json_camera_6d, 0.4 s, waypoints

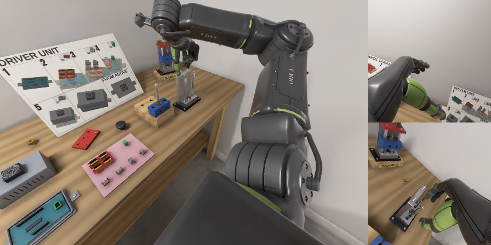R -7 -211 551, 0 61 79, 47 -70 54, 45, tips 15 17 125, 24 77 126, 6 78 126, -10 40 66, -21 39 59. L -412 -27 -7, -9 -35 93, 93 32 21, 96, tips 15 12 123, 21 -106 124, 4 -106 125, -13 -107 122, -28 -104 102. Base. Head -50 45. Camera 442, 0 -70 -71
{"right": {"position": [-0.007, -0.211, 0.551], "rotation": [-0.885, -0.369, 0.285, 0.466, -0.700, 0.541], "gripper": 0.045, "thumb": [0.015, 0.017, 0.125], "index": [0.024, 0.077, 0.126], "middle": [0.006, 0.078, 0.126], "ring": [-0.010, 0.040, 0.066], "little": [-0.021, 0.039, 0.059]}, "left": {"position": [-0.412, -0.027, -0.007], "rotation": [0.367, -0.881, -0.297, 0.926, 0.317, 0.206], "gripper": 0.096, "thumb": [0.015, 0.012, 0.123], "index": [0.021, -0.106, 0.124], "middle": [0.004, -0.106, 0.125], "ring": [-0.013, -0.107, 0.122], "little": [-0.028, -0.104, 0.102]}, "base": [0.000, 0.000, 0.000], "head": [-0.871, 0.787]}

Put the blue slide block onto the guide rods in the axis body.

{"right": {"position": [-0.039, -0.177, 0.515], "rotation": [-0.806, -0.576, 0.139, 0.552, -0.643, 0.531], "gripper": 0.096, "thumb": [0.015, -0.012, 0.123], "index": [0.024, 0.106, 0.124], "middle": [0.006, 0.107, 0.125], "ring": [-0.010, 0.040, 0.066], "little": [-0.021, 0.039, 0.059]}, "left": {"position": [-0.412, -0.026, -0.008], "rotation": [0.368, -0.881, -0.299, 0.926, 0.316, 0.207], "gripper": 0.096, "thumb": [0.015, 0.012, 0.123], "index": [0.021, -0.106, 0.124], "middle": [0.004, -0.106, 0.125], "ring": [-0.013, -0.107, 0.122], "little": [-0.028, -0.104, 0.102]}, "base": [0.000, 0.000, 0.000], "head": [-0.870, 0.787]}
